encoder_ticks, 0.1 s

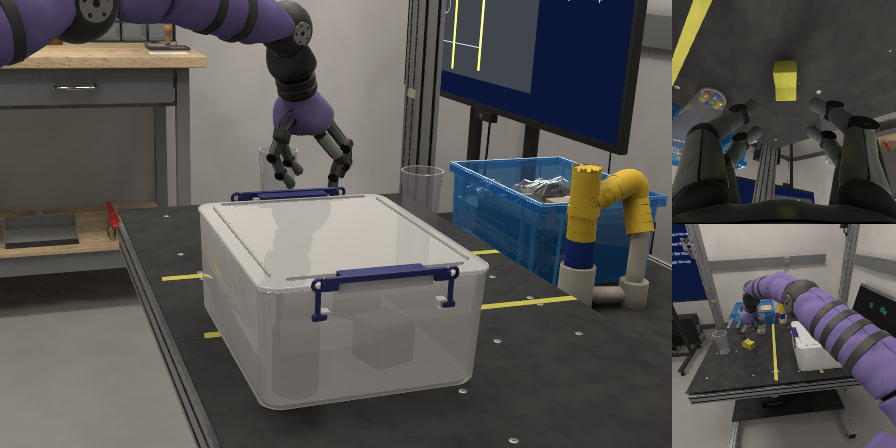R joints 20 68 3 36 4 54 -116, 809 -224 887, 39 -2 -92, -9 99 -6, 55, tips 18 -35 147, 18 35 147, -18 35 147, -18 -36 147. Torso joints 505. Camera -396 -812 1207, 87 40 -29, 42 -91 4
2270,2819,2083,2455,2098,2666,723,55,18,-35,147,18,35,147,-18,35,147,-18,-36,147,505

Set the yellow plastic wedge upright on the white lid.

2274,2847,2096,2429,2102,2660,703,55,18,-36,147,18,35,147,-18,35,147,-18,-36,147,505
